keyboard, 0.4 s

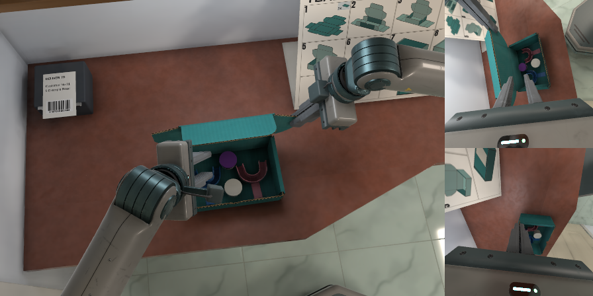R 160 919 383, -35 94 1, 7 4 -100, 2. L -34 885 272, 29 85 44, 7 44 -90, 30. Base. Camera 1072, 0 94 33, 100 0 0

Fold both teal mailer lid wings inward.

R> x2 L> a98 w18 k6 l1 z25
